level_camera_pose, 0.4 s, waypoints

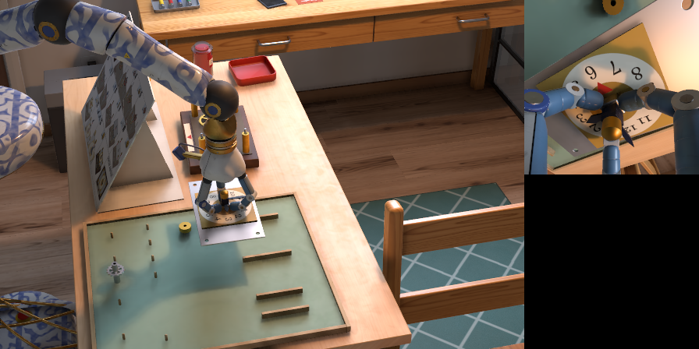R -92 1088 1366, 0 100 0, 75 0 66, 19, tips 0 -18 132, 14 8 132, -16 9 132. Base. Camera 1183, -1 59 80, 100 2 0
R477772591500600500575500566019t500500500i500500500m500500500 B500500500

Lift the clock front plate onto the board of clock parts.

R469780566500600500575500566004t500509494i487494492m514491490
